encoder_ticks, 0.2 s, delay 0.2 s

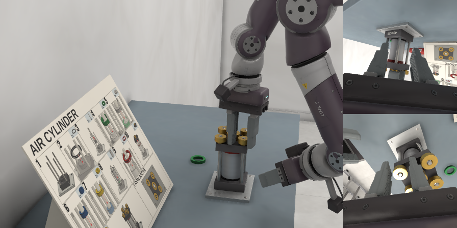R joints -28 49 22 79 0 29 125, 454 23 139, 0 0 -100, 99 -11 0, 35. L joints -3 49 63 97 -27 -80 -15, 367 73 88, 66 -48 -57, 59 81 0, 42. Torso joints 885. Base. Camera 173 1162 633, 34 -87 -35, -93 -37 1
1726,2602,2302,2952,2048,2380,3469,35,2013,2605,2759,3148,1740,1142,1877,42,885,0,0,2048

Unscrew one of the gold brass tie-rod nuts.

1724,2594,2308,2960,2050,2377,3189,0,2012,2605,2759,3147,1740,1143,1877,42,885,0,0,2048
